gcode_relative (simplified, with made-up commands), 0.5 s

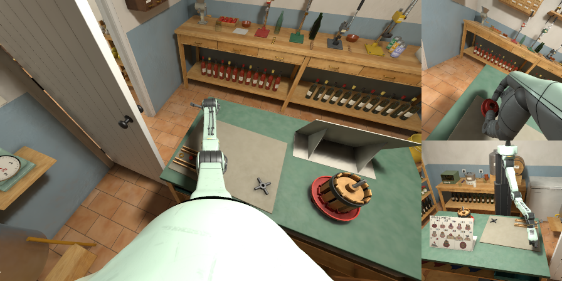R 866 42 46, 7 19 -98, 94 -35 0, 13, tips 22 33 129, 23 77 130, 8 54 75, -14 52 68. Base. Camera 104 2 818, 59 2 -80, 3 -100 0

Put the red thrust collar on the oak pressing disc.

G91 G1 X-0.4 Y0.1 Z31.5 A0.0 B0.0 C0.0 S0.0
